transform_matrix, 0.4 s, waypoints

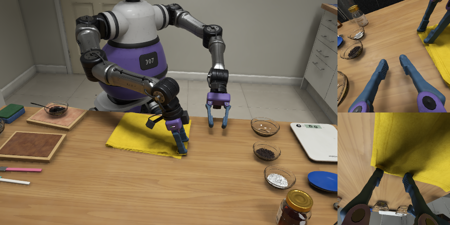R 712 -271 771, 22 21 -95, -66 75 1, 49. L 729 -113 797, 59 -63 -50, -73 -68 0, 30. Camera 1231 -802 1356, -64 56 -53, 65 76 2
right matrix: -0.718 -0.659 0.224 0.712 -0.624 0.752 0.214 -0.271 -0.310 0.014 -0.951 0.771; gripper: 0.049
left matrix: 0.341 -0.733 0.589 0.729 -0.371 -0.680 -0.632 -0.113 0.864 -0.003 -0.504 0.797; gripper: 0.030

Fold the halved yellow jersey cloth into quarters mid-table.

right matrix: -0.720 -0.658 0.222 0.720 -0.622 0.753 0.214 -0.266 -0.308 0.016 -0.951 0.777
left matrix: 0.341 -0.733 0.589 0.730 -0.371 -0.681 -0.632 -0.113 0.864 -0.003 -0.504 0.797
